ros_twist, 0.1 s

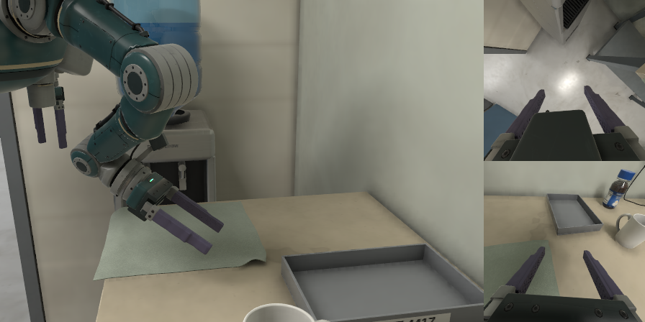R 107 -421 74, 34 -77 -55, -90 -44 6, 78. L 226 191 115, 0 0 -100, 0 -100 0, 80. Camera -412 -857 409, 78 55 -30, 58 -81 0

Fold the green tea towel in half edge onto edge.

right_twist: {linear: {x: -0.027, y: -0.012, z: 0.018}, angular: {x: -0.42, y: 0.23, z: 0.56}}
right_gripper: {position: 0.073}
left_twist: {linear: {x: -0.006, y: -0.040, z: -0.015}, angular: {x: -0.15, y: 0.06, z: 0.04}}
left_gripper: {position: 0.080}
